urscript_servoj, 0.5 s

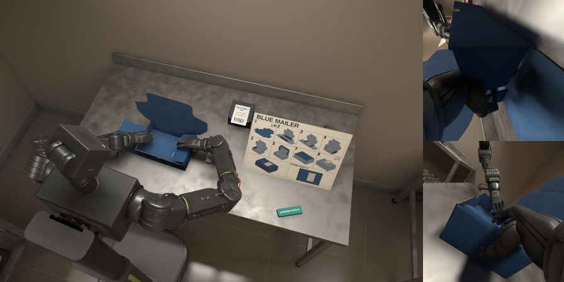R joints 46 38 -66 72 126 -60 -89, 483 -101 57, -8 42 -91, -3 91 42, 61, tips 12 5 104, 18 77 105, 3 81 105, -11 75 102, -24 71 92. L joints 28 45 -67 105 0 -29 -9, 505 120 29, 74 16 -66, -21 98 1, 0, tips 8 -28 92, 17 -38 88, 5 -38 53, -9 -36 47, -19 -36 42. Torso joints 781. Base. Camera -162 -494 1444, 46 19 -87, 37 -93 0
servoj([0.7945, 0.6719, -1.1550, 1.2628, 2.1929, -1.0542, -1.5504]) # right
rq_move(61) # right
set_thumb([0.012, 0.005, 0.104]) # right
set_index([0.018, 0.077, 0.105]) # right
set_middle([0.003, 0.081, 0.105]) # right
set_ring([-0.011, 0.075, 0.102]) # right
set_little([-0.024, 0.071, 0.092]) # right
servoj([0.4854, 0.7908, -1.1647, 1.8369, -0.0074, -0.5056, -0.1609]) # left
rq_move(255) # left
set_thumb([0.008, -0.028, 0.092]) # left
set_index([0.017, -0.038, 0.088]) # left
set_middle([0.005, -0.038, 0.053]) # left
set_ring([-0.009, -0.036, 0.047]) # left
set_little([-0.019, -0.036, 0.042]) # left
set_torso([0.781])
set_base([0.000, 0.000, 0.0000])

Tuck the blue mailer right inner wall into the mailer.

servoj([0.9110, 0.5860, -1.3038, 1.1542, 2.0638, -1.1444, -1.3543]) # right
rq_move(101) # right
set_thumb([0.013, 0.014, 0.104]) # right
set_index([0.018, 0.073, 0.106]) # right
set_middle([0.003, 0.078, 0.105]) # right
set_ring([-0.011, 0.071, 0.102]) # right
set_little([-0.023, 0.075, 0.091]) # right
servoj([0.4272, 0.7725, -1.1231, 1.8149, -0.1063, -0.4724, -0.1404]) # left
set_thumb([0.017, -0.053, 0.074]) # left
set_index([0.020, -0.025, 0.077]) # left
set_little([-0.018, -0.035, 0.043]) # left
set_torso([0.780])
set_base([0.000, 0.000, -0.0003])
